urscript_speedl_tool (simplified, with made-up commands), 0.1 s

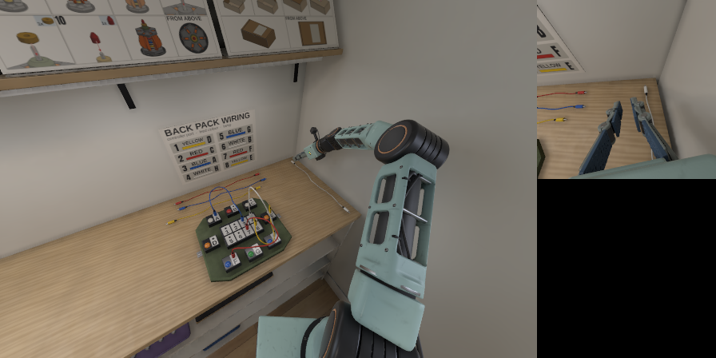R 158 549 783, -40 71 57, 76 -8 64, 21. Head 2 42. Camera 683, 0 67 74, 100 0 0

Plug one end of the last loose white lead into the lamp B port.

speedl(in_tool([-0.073, 0.104, 0.165, -0.53, 0.36, 0.75]), a=5)
rq_move(216)
set_head([0.00, 0.00])
